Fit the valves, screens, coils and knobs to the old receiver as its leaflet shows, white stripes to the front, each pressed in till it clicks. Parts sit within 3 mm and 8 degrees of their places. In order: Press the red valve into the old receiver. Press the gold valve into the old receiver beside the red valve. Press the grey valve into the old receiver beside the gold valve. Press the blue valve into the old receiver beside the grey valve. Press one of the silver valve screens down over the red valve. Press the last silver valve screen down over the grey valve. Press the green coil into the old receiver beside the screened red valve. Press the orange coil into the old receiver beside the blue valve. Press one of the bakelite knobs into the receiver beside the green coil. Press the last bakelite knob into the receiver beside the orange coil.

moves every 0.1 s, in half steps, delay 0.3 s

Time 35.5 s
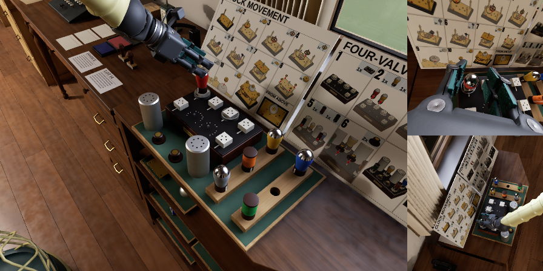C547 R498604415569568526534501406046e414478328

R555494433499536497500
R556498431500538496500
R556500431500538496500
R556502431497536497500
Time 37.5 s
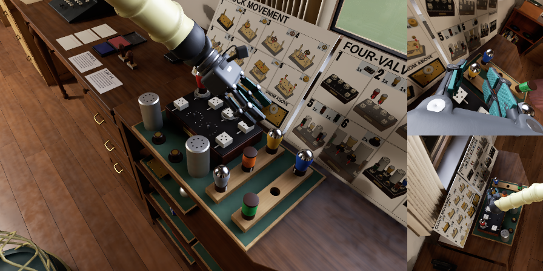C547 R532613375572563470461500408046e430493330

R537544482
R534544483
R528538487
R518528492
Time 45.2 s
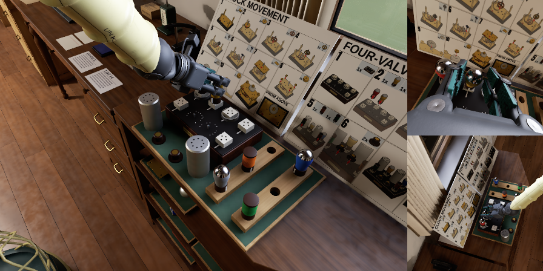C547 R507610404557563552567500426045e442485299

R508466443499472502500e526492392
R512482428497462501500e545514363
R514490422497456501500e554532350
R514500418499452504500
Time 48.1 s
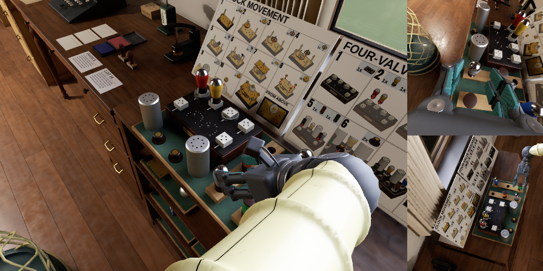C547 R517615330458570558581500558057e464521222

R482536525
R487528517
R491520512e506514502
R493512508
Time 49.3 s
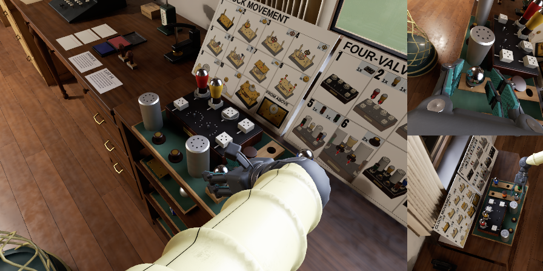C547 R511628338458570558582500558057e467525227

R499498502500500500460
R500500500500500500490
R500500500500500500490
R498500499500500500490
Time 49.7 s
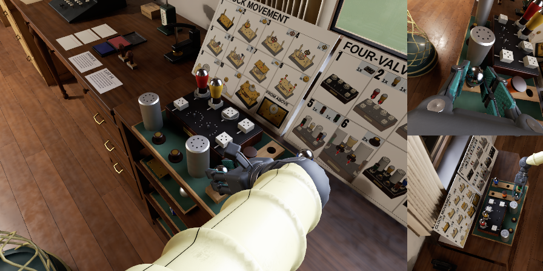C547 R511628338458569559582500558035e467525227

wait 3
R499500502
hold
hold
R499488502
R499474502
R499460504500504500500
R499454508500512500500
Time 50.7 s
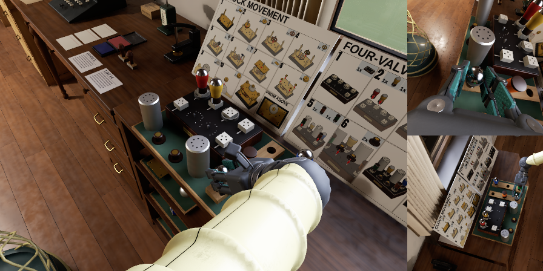C547 R511628338458569558582500558035e467525227

R502446529500532500500
R504444551500554500500
R506448569499568497500
R507458577499574497500
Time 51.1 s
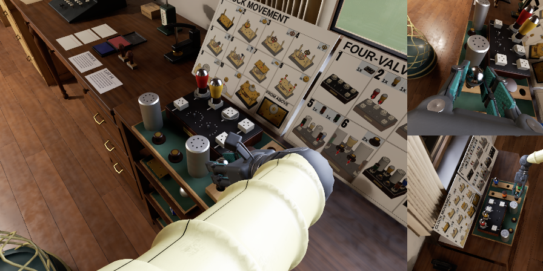C547 R511619340462569561585500552035e464518225

R508466582501578498500
R508474580501578498500
R507480573500570500500
R506484569500562500500
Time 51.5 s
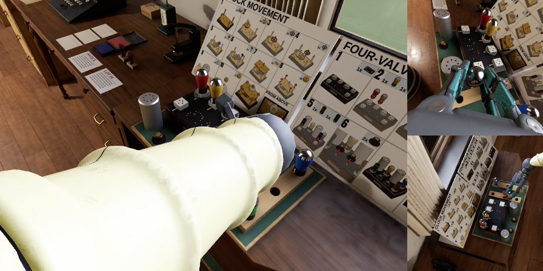C547 R513609355497570572600500504035e457501232

R506486564499560497500
R506488564499560497500
R505488566499560497500e441450662
R504494568499558497500e440468659
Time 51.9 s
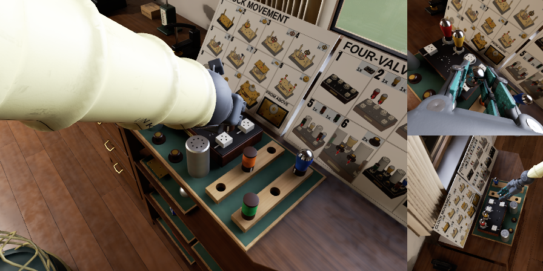C547 R515605370531569565589501455035e449485258

R505500566498556499500e442484654
R505506562498550499500e451500635
R501514549498536499500e467512605
R499524532500522500500e487518568
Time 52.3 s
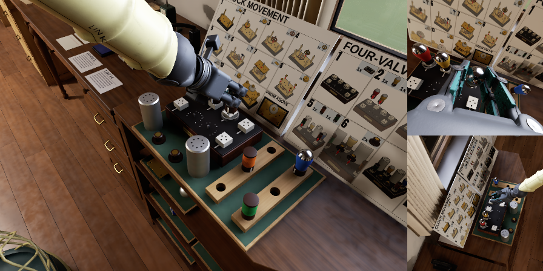C547 R516604384556569545563501422035e437477291

R501524515e503518531
R500518504e512514509
R498514499
R498508499
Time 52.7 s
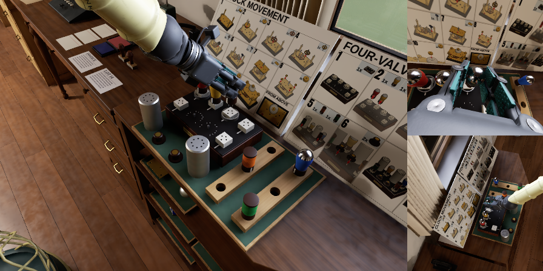C547 R517607393565570531542500409035e433480307

hold
hold
hold
hold
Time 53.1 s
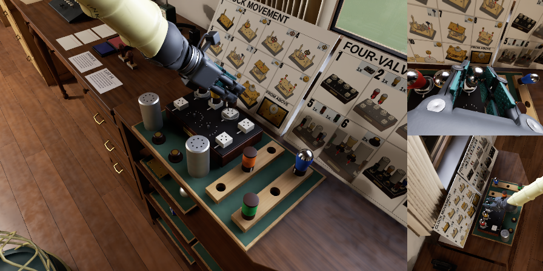C547 R517610393565570531542501409035e435482307

hold
R501508503499500497500
R500516504
R501516503
R500512500
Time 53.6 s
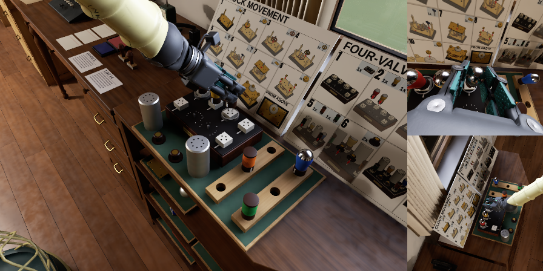C547 R517610393565569531542500409035e435482307

R498510499
R500510500
hold
hold
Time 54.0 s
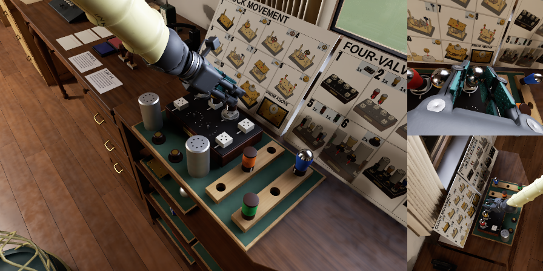C547 R517614393565569530542500409035e437484307

R500502500
hold
hold
R500508500
R500512500
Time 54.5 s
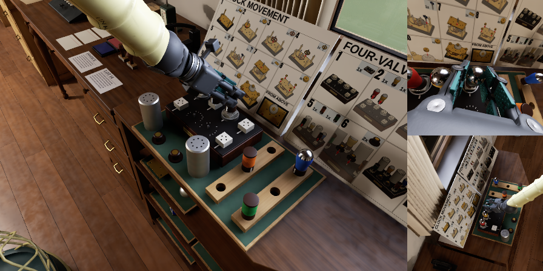C547 R517614393565569531542500409035e438485307

R500516500
R500518500
R500520500
R500524500
hold
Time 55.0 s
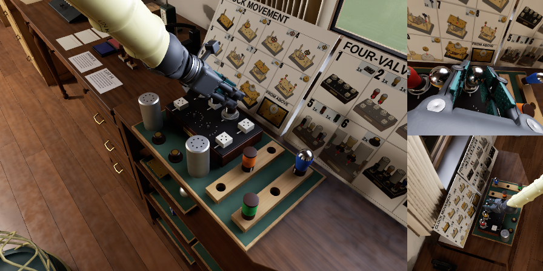C547 R517615393566569531542500409035e439486307

hold
hold
R500510500
R500502500
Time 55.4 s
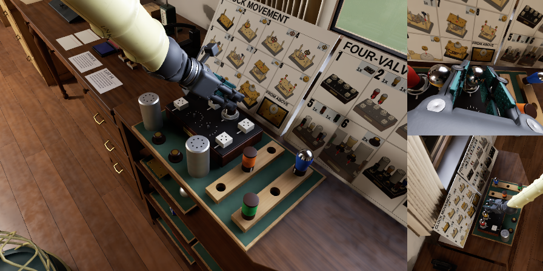C547 R517617393566568531542500409035e441488306

R500498500
R500496500e488494508
Re491496507
hold
hold
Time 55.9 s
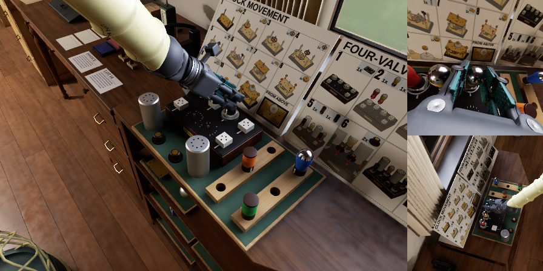C547 R517617393565569531542500409035e439487307

R500496500500500500514
R500496500501500498511
hold
hold
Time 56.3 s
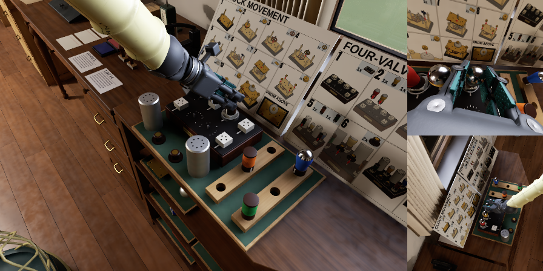C547 R517617393565569531542500409035e439486307

R499490502
R497472501
R498452499
R501436496
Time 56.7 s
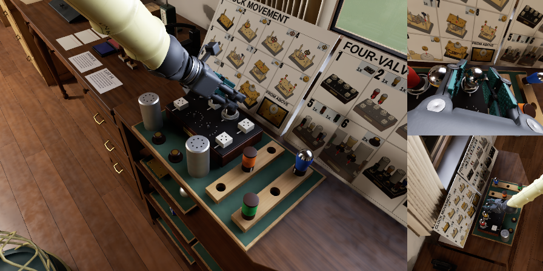C547 R517616393566569531542500409046e439486307

R508438484e459458495
R519448467
R534466444501502498500
R547484421501502496500
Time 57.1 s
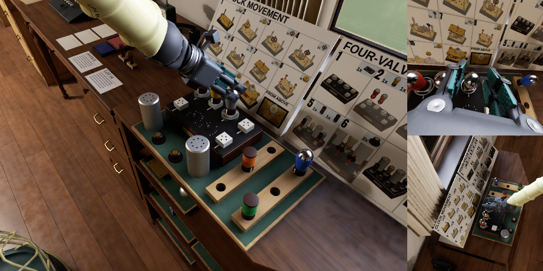C547 R518605393566569531543500410046e431478306

R556498408501500496500
R557508406501500496500e551516404
R554516407501500496500e552524402
R553522409502500494500e550532401
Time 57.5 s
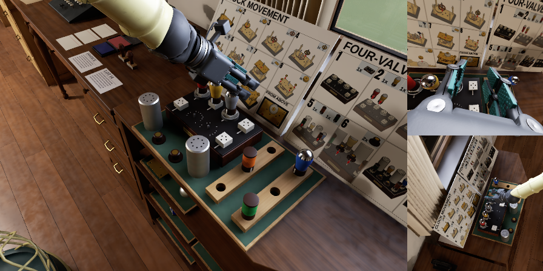C547 R526599379567567531542500409046e436476291

R552524413
R547528420503502497500
R537528435
R526532452501500498500
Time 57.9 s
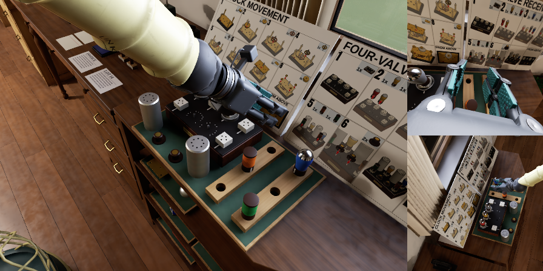C547 R538603359569565532542500409046e446482270

R517530472
R507524488501500498500
R501516498
R497512501
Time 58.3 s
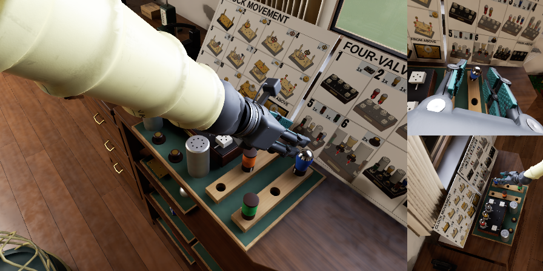C547 R545609346570564532542500409046e453490258

R499506502
hold
hold
R509508505500500500512
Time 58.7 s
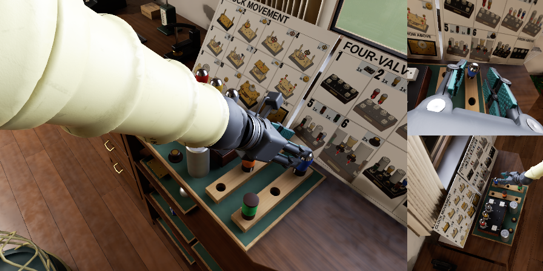C547 R546613345570563532542500409046e455493256

R519522511e514518525
R530538518e523530530
R536544518e529544526
R533544515
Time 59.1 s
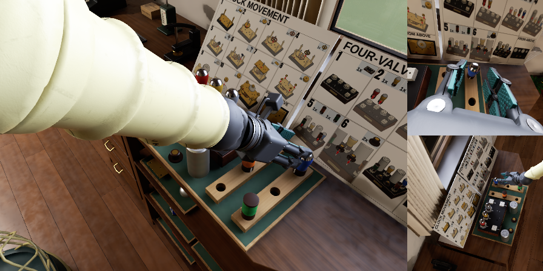C547 R547614346571563533542500409057e457495258

R526538512
R517528511
R512520507
R507514505
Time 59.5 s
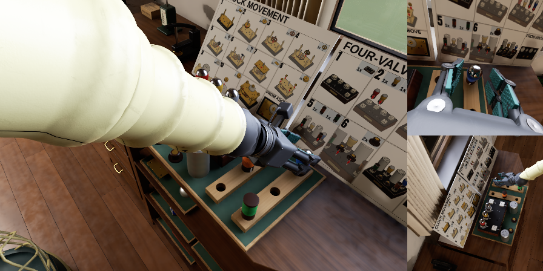C547 R555624349570563532542500409058e462504263

R503508503
hold
hold
hold
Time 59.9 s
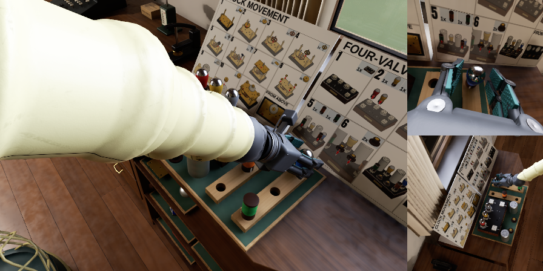C547 R557628350570563532542500409058e464507264

hold
R500500500500500500460
R500500500500500500460
R499498502500500500460
R499498502500500500463
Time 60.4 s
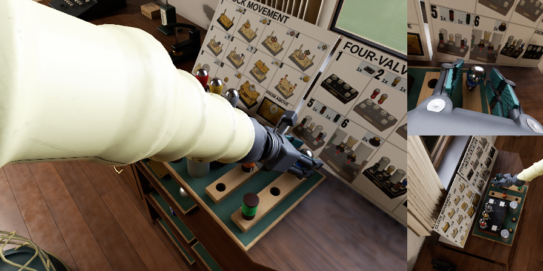C547 R557628350570563532542500409058e464508264

hold
hold
R498488499
R497474501
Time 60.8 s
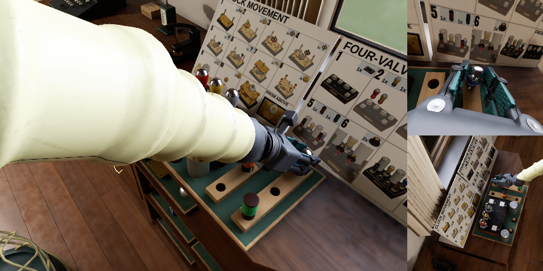C547 R557628351570563532542500409035e464508264

R497462503
R490454509498498499500
R473450526498490499500
R456448543500482500500
R440450558500476500500e473460505
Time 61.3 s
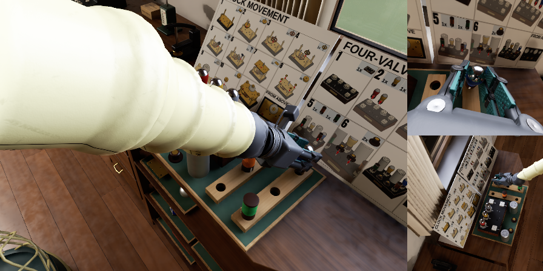C547 R557622351570563533542500409035e461502265

R432452568499474502500
R427458575499474502500
R428464571502474501500
R433474565502476501500
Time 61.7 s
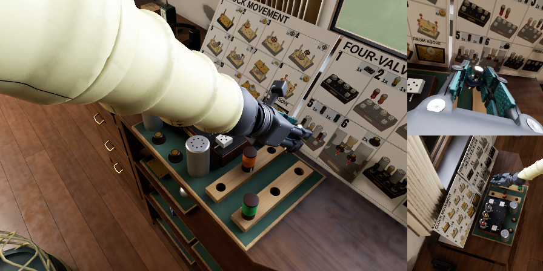C547 R546612361565563542554500416035e455493266

R444488554501480503500
R459504542500486500500
R475516527500492500500
R487522512
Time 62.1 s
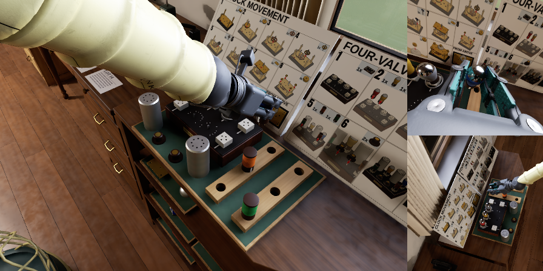C547 R532605375556563553568500427035e452490267

R497520501
R500514500
R497508501
R497504501
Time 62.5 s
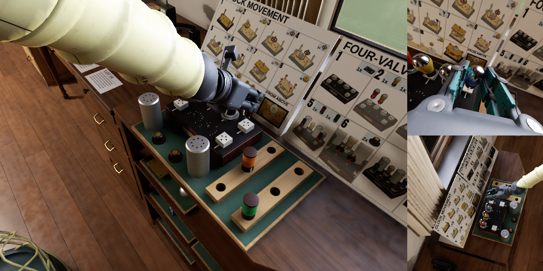C547 R527609380553564556572500430035e455493267

hold
hold
hold
hold
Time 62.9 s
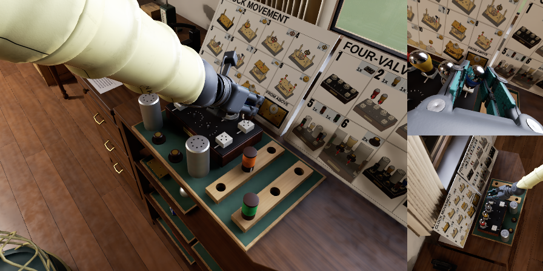C547 R527610380553563556572500431035e456495267

R500508500
R502516501e510512502
R501516503e510514502
R499512502e507510498
R498510499e507510498
R500508500e508510496
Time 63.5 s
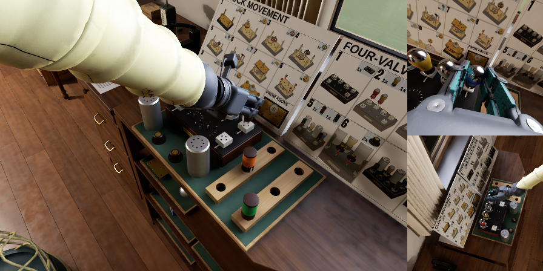C547 R527612381553564556572500431035e457496267

R500508500e505508498
Re503504499
hold
hold
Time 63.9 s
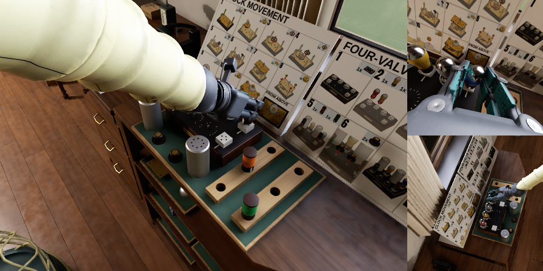C547 R527614380554563556572500430035e459498267

R499506502500500500500
R499512502
R500516500
R500518500
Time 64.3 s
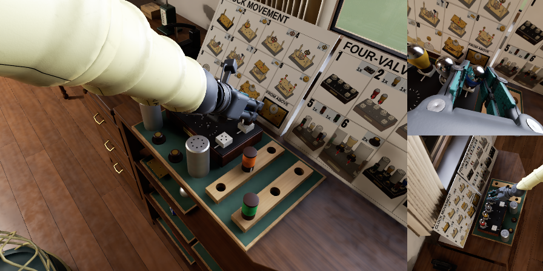C547 R527615380554563556572500430035e459498267

R500522500
R499524502
R500520500
hold
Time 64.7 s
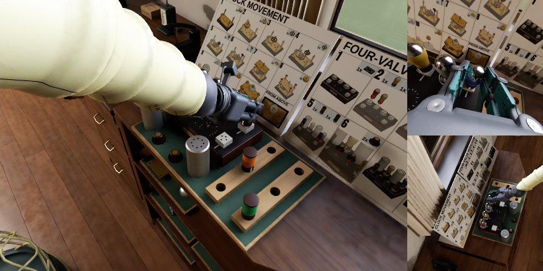C547 R527616380554562556572500430035e461501266

hold
R500510500
R500502500
R500498500
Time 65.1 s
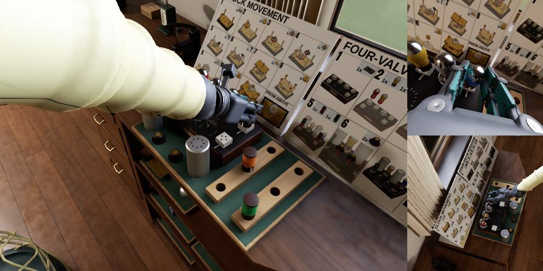C547 R527617380555562557572500430035e461502264

R500496500
hold
hold
R499496502500500500514
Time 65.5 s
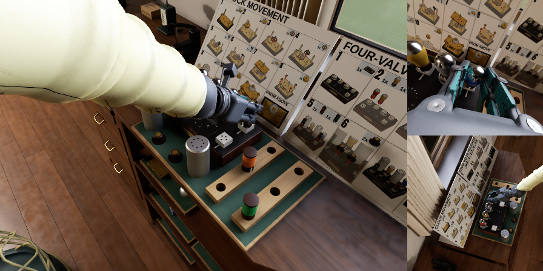C547 R527617380554563556572500431035e460500266

R499496502500500500511
hold
hold
R500490500
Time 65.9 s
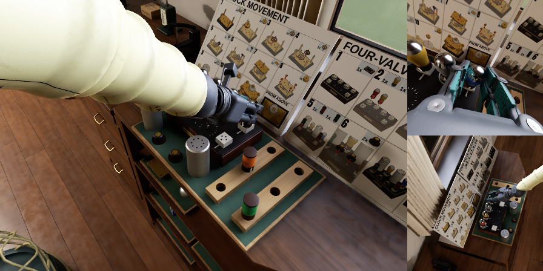C547 R527616380553563556572501431043e460500266

R500470500
R497450501e470456510
R493438502e458444514
R480438503
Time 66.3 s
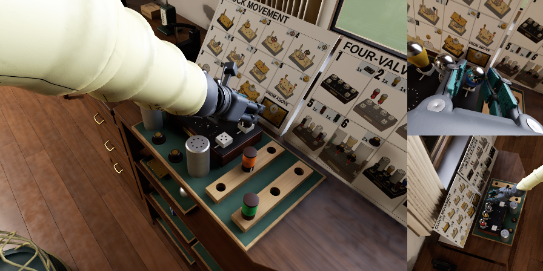C547 R527615380553563556572501431046e458497266

R456448509497498501500
R429462512
R406474518497498503500
R394486520497496503500
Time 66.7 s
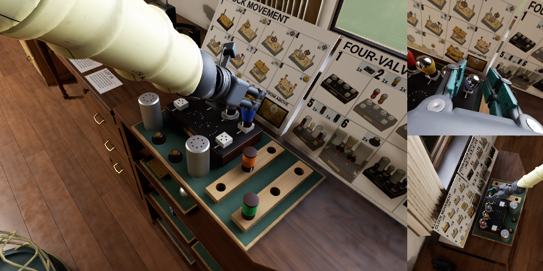C547 R524602381553563556572501431046e449486269

R390496521497496503500e462462522
R390504519497496503500e464466527
R392506521495496502500e467472526
R390510521494496504500e470478527
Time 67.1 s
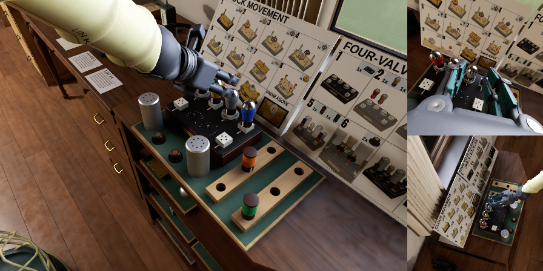C547 R503598384551565556574500433046e441477272

R390512521496496505500e472480530
R395514518497496503500e477484532
R401520518497496503500e483490534
R417524516497496503500e490498533
